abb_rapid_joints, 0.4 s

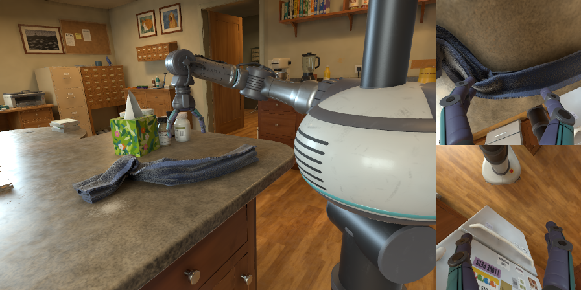R joints 150 -8 56 82 -22 -75 -30, 270 55 1098, 0 0 -100, 0 100 0, 83, tips 0 -50 96, 8 49 97, -8 49 97. L joints 69 110 -86 91 83 -106 -13, -285 347 1039, 0 0 -100, 99 15 0, 78, tips 0 45 96, 8 -44 97, -8 -44 97. Torso joints 329. Camera -282 -329 1197, 11 95 -28, 99 -13 -5
T_ROB_R: MoveAbsJ [149.6,-7.9,56.2,82.4,-21.6,-74.7,-30.2], vmax, fine, tool0;
T_ROB_R: g_MoveTo 83.2;
T_ROB_R: Set_thumb [0.0,-49.8,96.1];
T_ROB_R: Set_index [7.6,49.0,96.9];
T_ROB_R: Set_middle [-7.6,49.0,96.9];
T_ROB_L: MoveAbsJ [68.8,109.8,-86.0,91.1,82.6,-106.0,-12.9], vmax, fine, tool0;
T_ROB_L: g_MoveTo 77.9;
T_ROB_L: Set_thumb [0.0,45.1,95.9];
T_ROB_L: Set_index [7.6,-44.2,96.6];
T_ROB_L: Set_middle [-7.6,-44.1,96.7];
Set_torso [328.8];

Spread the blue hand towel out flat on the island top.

T_ROB_L: MoveAbsJ [66.5,96.4,-84.5,106.8,82.4,-106.3,-44.6], vmax, fine, tool0;
T_ROB_L: g_MoveTo 77.8;
T_ROB_L: Set_thumb [0.0,45.0,95.9];
T_ROB_L: Set_index [7.6,-44.5,96.6];
T_ROB_L: Set_middle [-7.6,-44.4,96.7];
